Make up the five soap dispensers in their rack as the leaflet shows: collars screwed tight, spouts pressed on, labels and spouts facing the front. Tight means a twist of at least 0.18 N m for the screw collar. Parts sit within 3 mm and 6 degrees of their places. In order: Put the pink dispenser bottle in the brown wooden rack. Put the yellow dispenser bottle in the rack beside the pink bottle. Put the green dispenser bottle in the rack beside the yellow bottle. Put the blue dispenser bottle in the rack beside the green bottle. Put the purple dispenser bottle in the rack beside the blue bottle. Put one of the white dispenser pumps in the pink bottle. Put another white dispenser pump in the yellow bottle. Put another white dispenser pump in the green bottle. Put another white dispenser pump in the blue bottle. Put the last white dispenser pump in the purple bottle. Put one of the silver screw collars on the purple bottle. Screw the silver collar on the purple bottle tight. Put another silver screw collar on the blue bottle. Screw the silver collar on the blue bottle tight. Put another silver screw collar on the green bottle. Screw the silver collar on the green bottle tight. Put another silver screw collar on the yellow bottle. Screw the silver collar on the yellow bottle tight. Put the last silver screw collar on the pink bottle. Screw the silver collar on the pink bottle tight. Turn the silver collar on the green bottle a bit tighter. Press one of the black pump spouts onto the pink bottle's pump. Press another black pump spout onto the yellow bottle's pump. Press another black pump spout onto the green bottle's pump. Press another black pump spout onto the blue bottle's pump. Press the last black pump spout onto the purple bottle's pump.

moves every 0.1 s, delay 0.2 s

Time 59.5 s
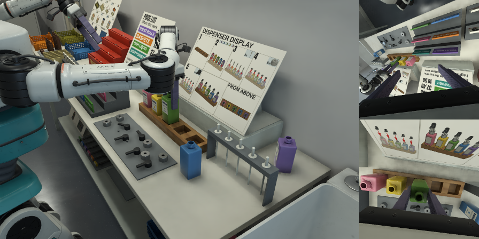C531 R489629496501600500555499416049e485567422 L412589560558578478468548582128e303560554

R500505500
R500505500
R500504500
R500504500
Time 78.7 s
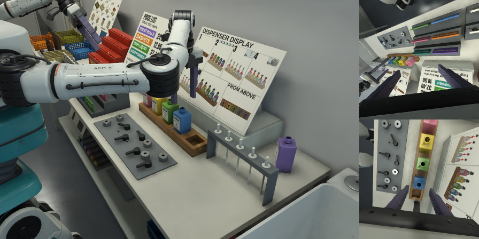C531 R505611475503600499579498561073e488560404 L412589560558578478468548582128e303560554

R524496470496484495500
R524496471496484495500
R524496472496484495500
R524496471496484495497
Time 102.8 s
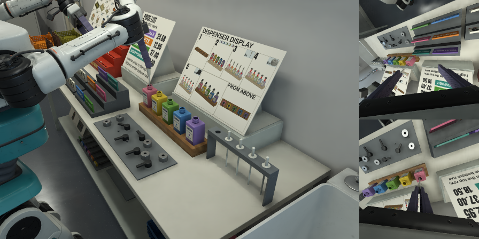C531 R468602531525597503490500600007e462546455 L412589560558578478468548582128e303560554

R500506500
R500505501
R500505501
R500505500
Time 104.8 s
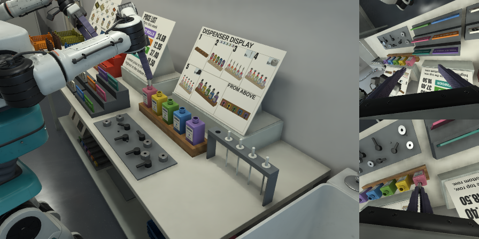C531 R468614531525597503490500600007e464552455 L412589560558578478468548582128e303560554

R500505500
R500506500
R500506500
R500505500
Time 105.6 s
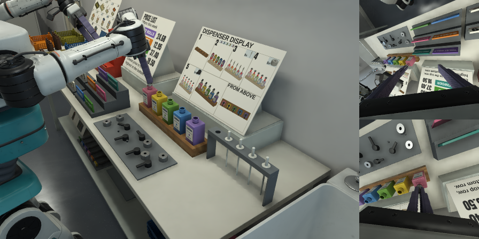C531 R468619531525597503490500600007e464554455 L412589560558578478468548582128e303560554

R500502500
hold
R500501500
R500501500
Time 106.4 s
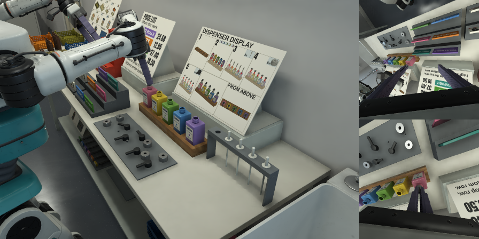C531 R468620531525597503490500600007e464555455 L412589560558578478468548582128e303560554

R500500500500500500519
hold
hold
hold
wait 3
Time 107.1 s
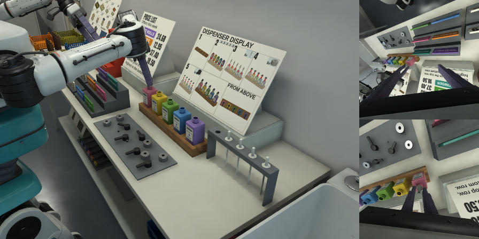C531 R468620531525597503490500600026e464555455 L412589560558578478468548582128e303560554

hold
R500493500
R501484499
R504476494
R509475487500500500504
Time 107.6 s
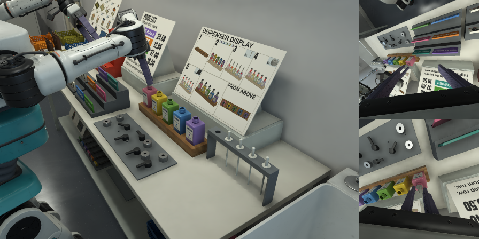C531 R468617531525597503490499600026e464553455 L412589560558578478468548582128e303560554

R517484477
R523496468
R525500465
R525501464500500500506
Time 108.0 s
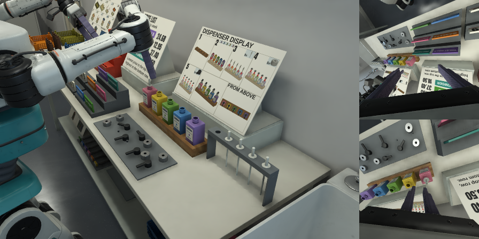C531 R475610521525597503490499600026e472549445 L412589560558578477468548582128e303560554

R525501464
R525501464499500500497
R524501464
R525501465
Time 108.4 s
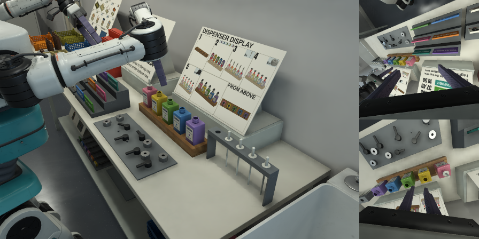C531 R488610503525597504490499599032e481550428 L412589560558578477468548582128e303560554

R525500465499500500508
R525500464
R525500464
R525501465
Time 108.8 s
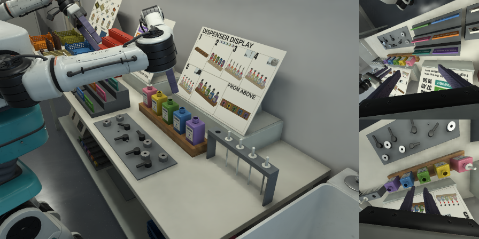C531 R498611489525597504490499599029e486551412 L412589560558578477468548582128e303560554

R525501465e502501465
R525501465e500501466
R525501465500500500505e499503467
R525501465
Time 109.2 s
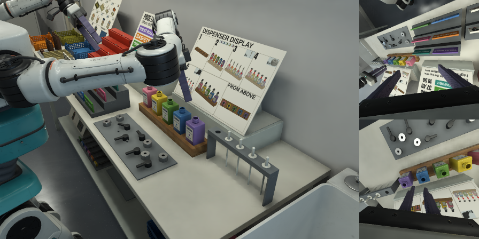C531 R510611471525597504490499599035e487552396 L412589560558578477468548582128e303560554

R525501465
R525501464
R525500464
R525501464
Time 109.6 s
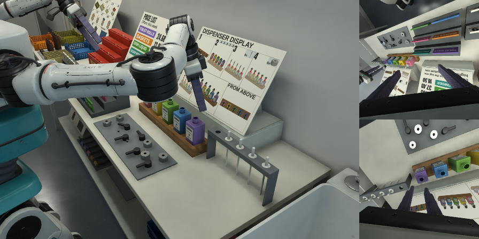C531 R520611457525597504489499599035e486555382 L412589560558578478468548582128e303560554

R525501464499501500503
R524501464
R523501467500500499500
R520502473500500499496
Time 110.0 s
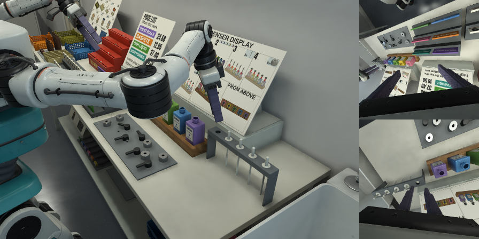C531 R531612441525597503490499600038e483557372 L412589560558578477468548582128e303560554

R513506483
R506509493
R502506498500500500506
hold
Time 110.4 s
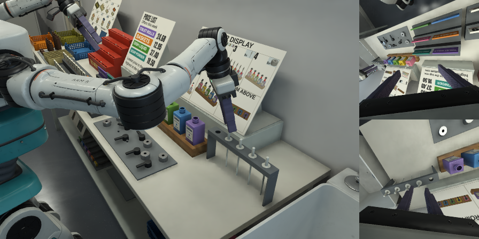C531 R537614433526597503490499600034e481559367 L412589560558578478468548582128e303560554

hold
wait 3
R500502500500500500503
R500504500
R500505500500500500496
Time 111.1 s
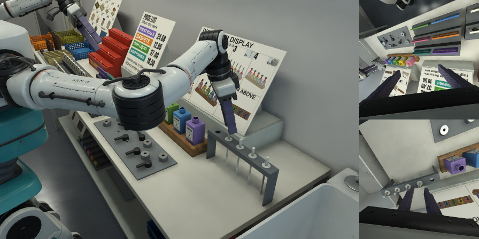C531 R537615433525597504490499599034e481559367 L412589560558578478468548582128e303560554

R500506500
R500506500
R500505500
R500505500
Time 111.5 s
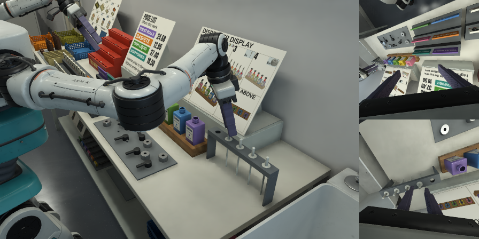C531 R537617433525597503490499599030e481559367 L412589560558578478468548582128e303560554

R499506500
R499506500
R500506500500500500496
R500506500
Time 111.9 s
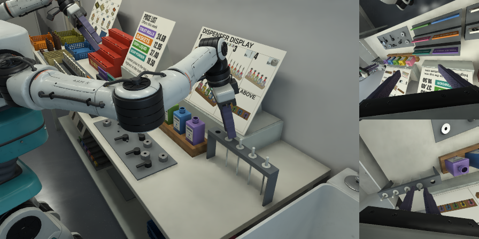C531 R537620433526597504490499599030e481560366 L412589560558578478468548582128e303560554

R500506500
R500504500500500500506
hold
hold
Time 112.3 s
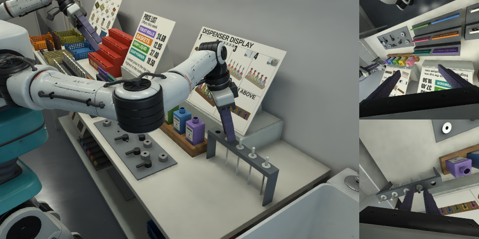C531 R537622433525597503490499599026e481560366 L412589560558578478468548582128e303560554

hold
hold
R500500500500500500474
hold
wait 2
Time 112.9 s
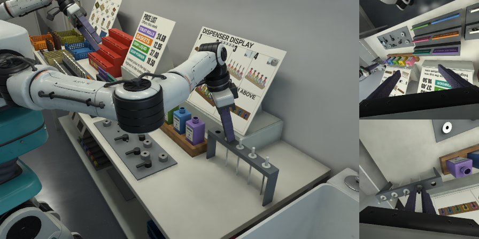C531 R537622433525597503490499599007e481560366 L412589560558578478468548582128e303560554

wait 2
R500496500
R499490500
R499483500
R500478500
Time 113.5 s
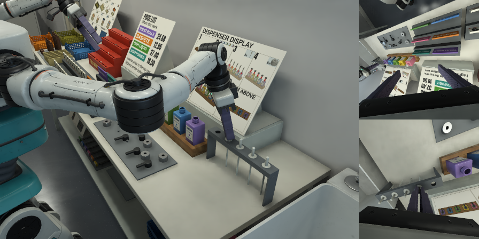C531 R537621433526597503490499599007e481560366 L412589560558578478468548582128e303560554

R500471500
R500465500
R500461500e502488507
R500460501
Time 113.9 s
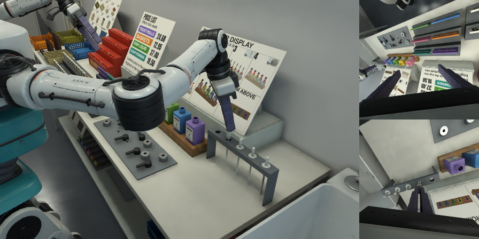C531 R537607433525597504490499599007e481558367 L412589560558578478468548582128e303560554

R499461502
R497465504
R491475514
R483487525
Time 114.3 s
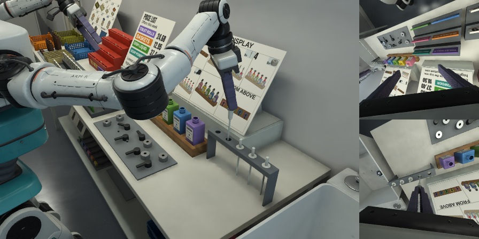C531 R537592434525597504490499599007e482553371 L412589560558578478467548582128e303560554

R479495531
R477499532
R476500532
R477500533e503491521
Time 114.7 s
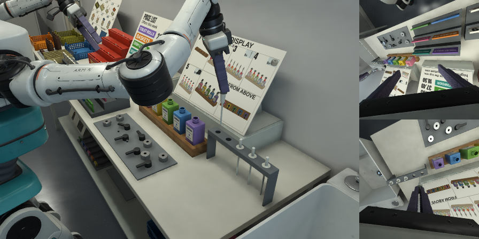C531 R529587445526597503490499600007e484550379 L412589560558578478467548582128e303560554

R477500533
R477499533
R477501532
R478501531
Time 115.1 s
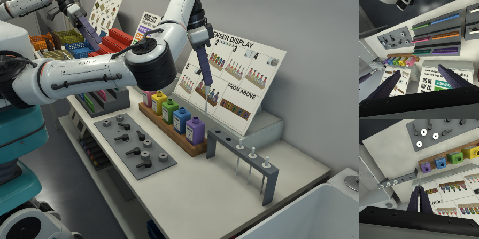C531 R518587459526597503490499600007e485546389 L412589560558578478467548582128e304560554

R477500531500500500500
R477500532
R477500533
R477499533
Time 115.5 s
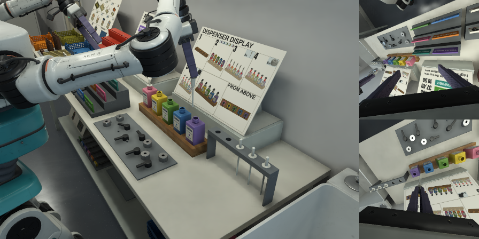C531 R508587473526597503490500600007e486544402 L412589560558578478467548582128e304560554

R477499532
R478500532
R478500532
R478500532e490493530
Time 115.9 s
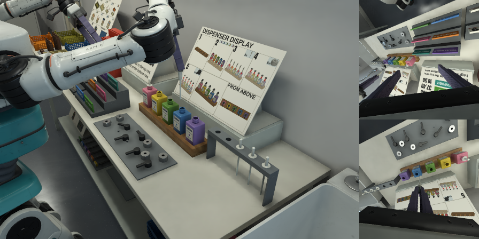C531 R498586488526597502490500600007e483542416 L412589560558578478467548582128e304560554

R477501532e488493530
R477500531
R478500531
R480501529
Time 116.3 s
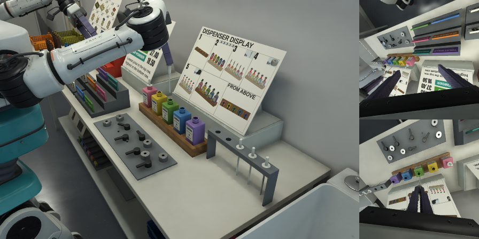C531 R488587502526597502490500600007e478539430 L412589560558578478467548582128e303560554

R485505521
R491509513
R496510506
R499508502
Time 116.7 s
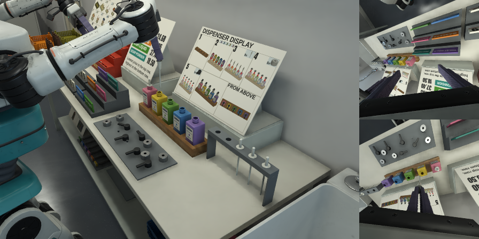C531 R480588513526597503490500600007e473539439 L411589560558578478467548582128e303560554

hold
R500501500
hold
hold
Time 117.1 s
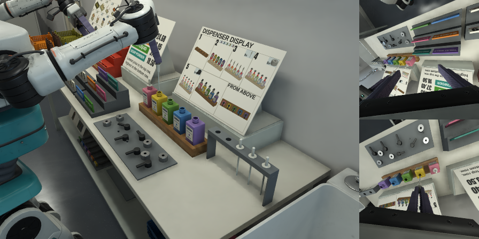C531 R479591514526597503490500600007e473540439 L412589560558578478468548582128e303560554

R501501500
R501503499
R501504499
R501505499
R500506500
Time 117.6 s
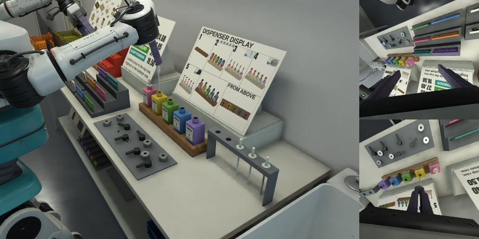C531 R480592514526597503490500600007e474541439 L412589560558578478468548582128e303560554

R500506500
R500505500
R500505500
R500506500
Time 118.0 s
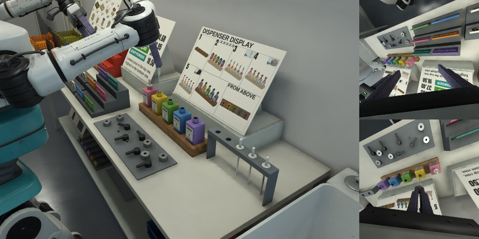C531 R480594514526597503490500600007e474542439 L412589560558578478468548582128e303560554

R500506500
R500506500
R500505500
R500505500
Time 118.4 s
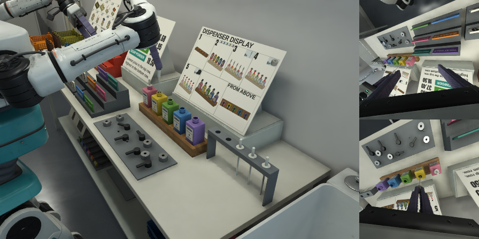C531 R480597514526597503490500600007e474543439 L412589560558578478468548582128e303560554

R500506500
R500506499
R500506500
R500506500
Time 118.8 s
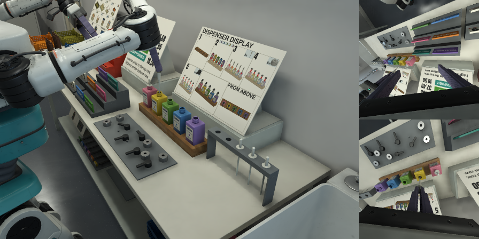C531 R480600514526597503490500600007e475544439 L412589560558578478468548582128e303560554

R500506500
R500505500
R500505500
R500505500
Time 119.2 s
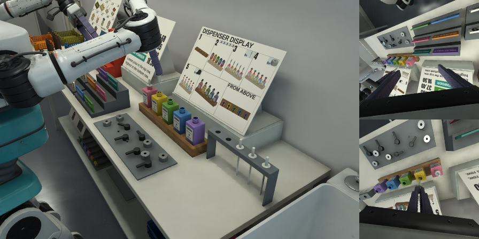C531 R480603514526597503490500600007e475546439 L412589560558578478468548582128e303560554

R500505500
R500505500
R500506500
R500506500
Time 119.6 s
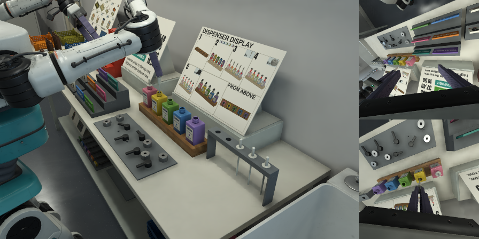C531 R480605514526597503490500600007e476547438 L412589560558578478468548582128e303560554

R500506500
R500505500
R500505500
R500505500
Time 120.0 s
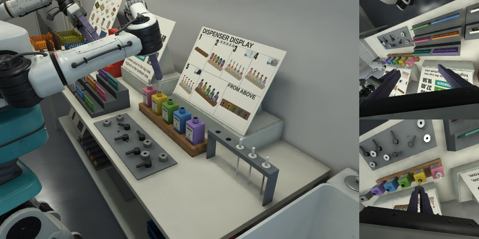C531 R480607514526597503490500600007e476548438 L412589560558578478468548582128e303560554

R500506500
R500506500
R500506500
R500505500
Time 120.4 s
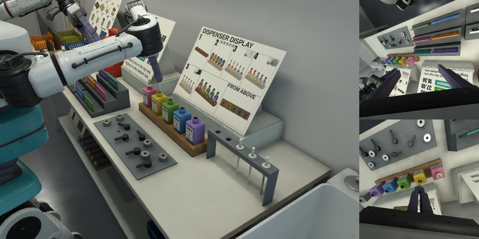C531 R480610514526597503490500600007e476549438 L412589560558578478468548582128e303560554

R500505500
R500505500
R500506500
R500505500
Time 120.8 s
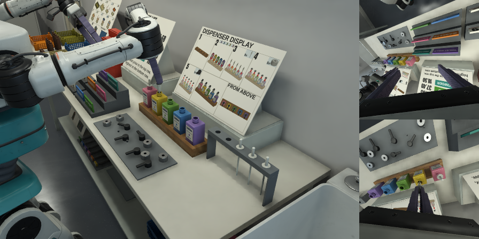C531 R480612514526597503490500600007e476550438 L412589560558578478468548582128e303560554

R500505500
R500506500
R500506500
R500505500
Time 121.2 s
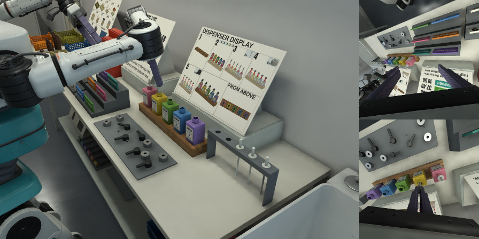C531 R480615514526597503490500600007e477552438 L412589560558578478468548582128e303560554

R500505500
R500506500
R500506500
R500505500
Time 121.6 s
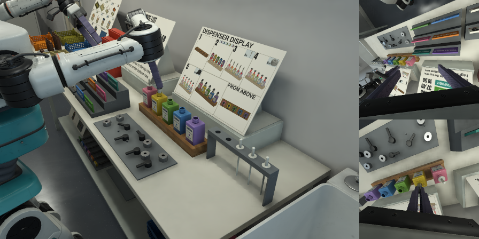C531 R480617514526597503490500600007e477553438 L412589560558578478468548582128e303560554

R500505500
R500505500
R500504500
hold
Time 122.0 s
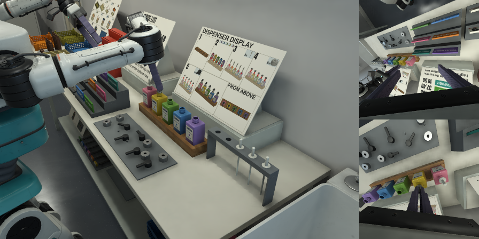C531 R480619514526597503490500600007e477554438 L412589560558578478468548582128e303560554

R500502500
hold
R500502500
hold
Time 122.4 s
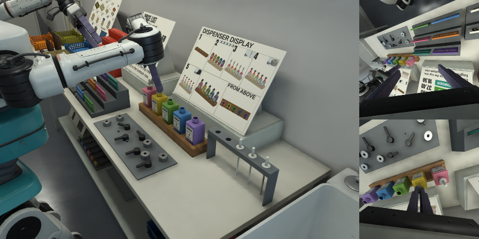C531 R480620514526597503490500600007e477554439 L412589560558578478468548582128e303560554

R500501500
R500502500
hold
hold
R500500500
hold
hold
hold
R500500500500500500519
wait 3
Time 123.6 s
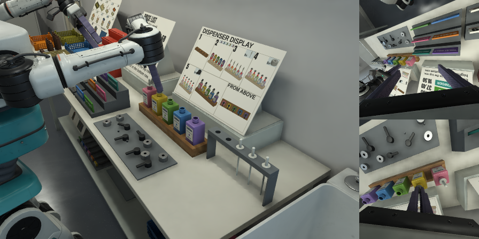C531 R480620514526597503490500600010e477554439 L412589560558578478468548582128e303560554

hold
hold
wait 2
R500493500
R501485499
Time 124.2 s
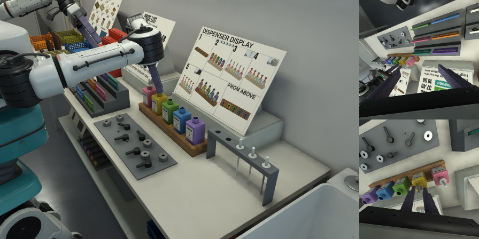C531 R480620514526597503490500600026e477554439 L412589560558578478468548582128e303560554

R504478494
R508476487500501500504
R515485476
R523496467500500501500
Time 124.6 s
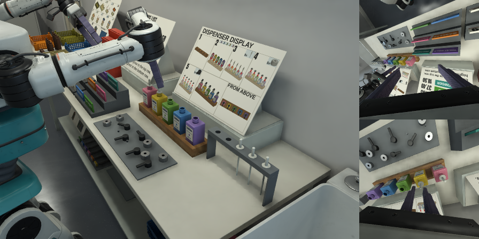C531 R481612511526597503491499600026e478550435 L412589560558578477468548582128e303560554

R526501464
R525501464
R524501463
R525501463
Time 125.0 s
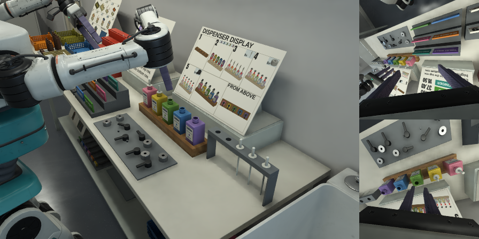C531 R492611496525597504491499600030e485551419 L412589560558578477468548582128e303560554

R526501463
R526500463
R525500464
R525501465500500500504
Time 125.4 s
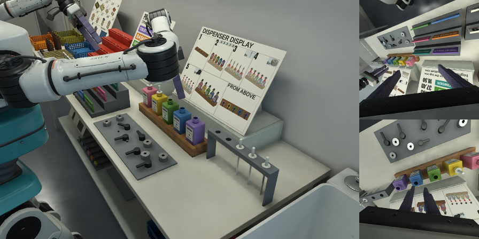C531 R504611479525597504491499600030e487553402 L412589560558578477468548582128e303560554

R525501464
R525501464
R525501464
R525501463e494501471
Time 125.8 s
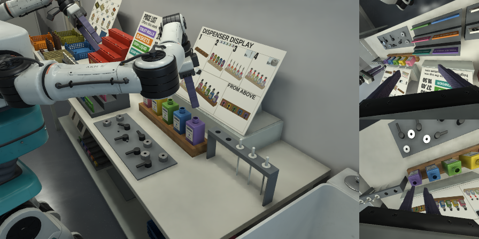C531 R515611463525597504490498600034e487555387 L412589560558578477468548582128e303560554

R525501463
R525501463
R525502464
R526502465
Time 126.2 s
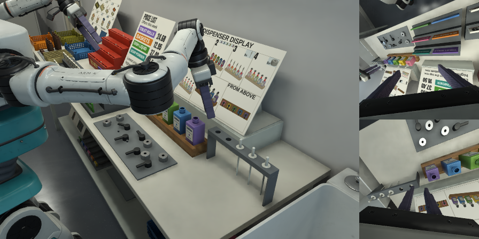C531 R526612447525597504490498600034e483557374 L412589560558578478468548582128e303560554

R525502464
R524501464
R523501467
R520503472
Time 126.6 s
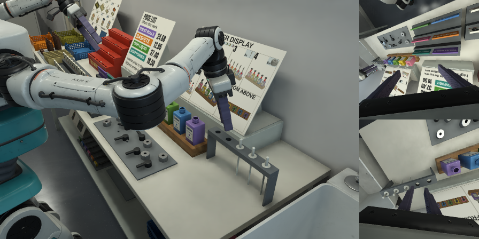C531 R537613431525597504490498600034e480559365 L412589560558578478468548582128e303560554

R513506482
R506509492
hold
R500502500
